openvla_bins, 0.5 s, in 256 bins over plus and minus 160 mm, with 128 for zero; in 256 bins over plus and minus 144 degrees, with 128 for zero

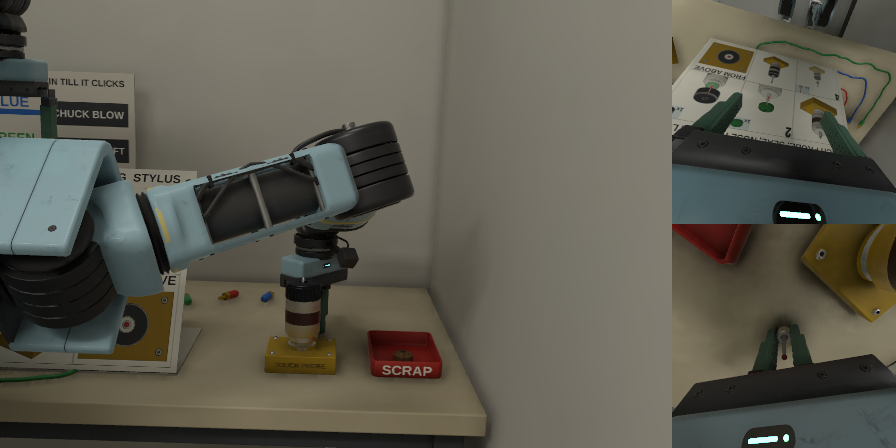R -37 166 1131, -4 98 18, -64 12 -76, 19. L -447 -98 942, -4 98 18, -100 -4 0, 110. Base. Camera 1289, 4 -98 -18

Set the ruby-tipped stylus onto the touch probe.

129 78 118 128 107 124 0 128 128 128 128 128 128 255 128 128 128
